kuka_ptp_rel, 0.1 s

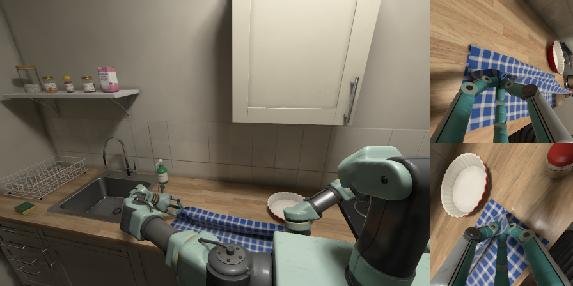R joints 101 0 -120 114 -151 102 91, 482 -4 117, 57 -20 -80, -82 -4 -58, 1, tips 0 -8 148, 3 6 148, -9 7 148. L joints 76 67 -103 41 -41 74 -120, 550 575 96, 54 -51 -67, 44 -51 74, 4, tips 0 6 147, 11 -6 147, -8 -7 147. Torso joints 484. Camera -209 175 786, 90 23 -37, 23 -97 -3

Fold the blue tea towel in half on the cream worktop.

R: PTP_REL {A1 1.21, A2 1.08, A3 0.76, A4 -1.17, A5 1.64, A6 -1.63, A7 -3.44}
R: GRIP(10.8)
L: PTP_REL {A1 1.49, A2 0.29, A3 -0.06, A4 1.91, A5 -1.03, A6 -3.01, A7 3.15}
L: GRIP(2.1)
